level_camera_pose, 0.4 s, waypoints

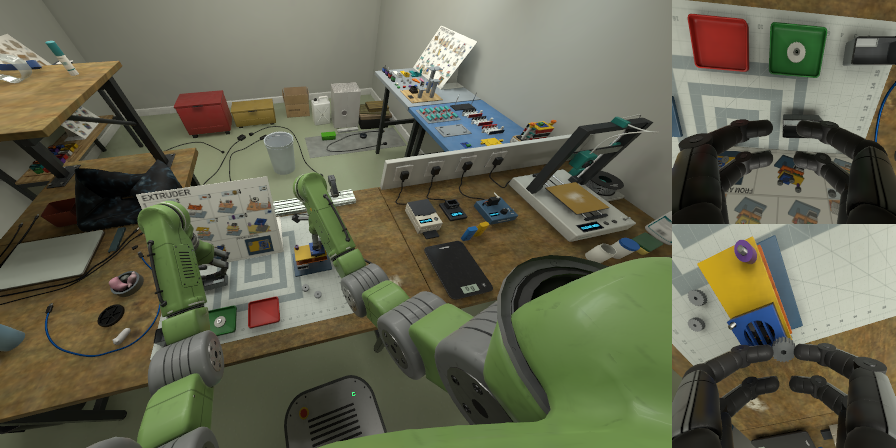R -35 679 475, 15 99 -2, 10 0 100, 19, tips 19 -17 130, 18 18 130, -18 13 128, -18 -13 129. L -384 649 333, 0 100 0, -96 0 -28, 22, tips 18 19 131, 18 -19 130, -18 -19 130, -18 18 130. Base. Camera 787, 0 78 63, 100 0 0
R491670369515599498510500600019t500500500i500500500m500500500r500500500 L404662333500600500404500472022t500500500i500500500m500500500r500500500 B500500500

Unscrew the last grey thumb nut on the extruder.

R491670371512599507449500586003t500507497i500489495m500493497r500507497 Lt500500499
